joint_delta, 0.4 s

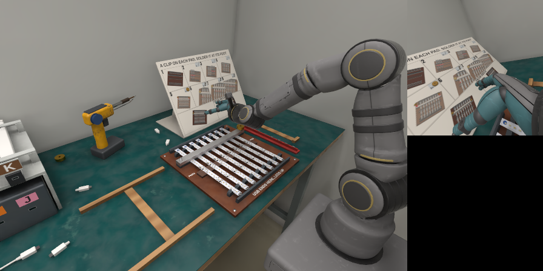R joints 22 15 21 122 33 -36 50, 603 -49 101, 88 32 -34, 34 -94 0, 81, tips 13 -10 103, 18 89 104, 3 90 105. Torso joints 379. Base. Camera 60 508 450, 62 -59 -52, -68 -74 2

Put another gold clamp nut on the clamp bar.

R499500500500501500499500t500500500i499499500m500500500 B510576503
